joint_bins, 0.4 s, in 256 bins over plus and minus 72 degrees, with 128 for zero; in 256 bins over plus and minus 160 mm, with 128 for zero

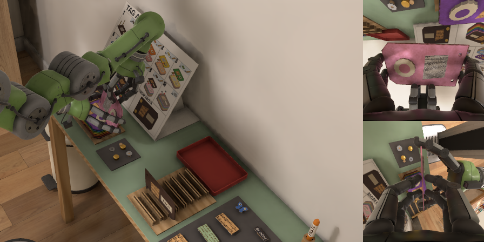R joints -24 37 37 20 132 150 -26, 507 56 193, -41 6 -91, -90 12 41, 4, tips 19 -11 146, 18 10 146, -18 10 146, -18 -10 146. L joints -29 -26 7 111 -27 -37 -41, 499 57 147, 91 -15 -39, 16 99 0, 126, tips 18 82 141, 18 -83 141, -18 -83 141, -18 83 141. Torso joints 788. Base. Camera -11 -1001 1239, 43 58 -70, 84 -53 8

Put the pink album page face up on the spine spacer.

132 121 144 123 121 132 119 15 128 127 129 128 129 128 128 129 129 128 128 128 128 128 128 128 130 127 127 255 128 128 128 128 128 128 128 128 128 128 127 129 128 128 128 128
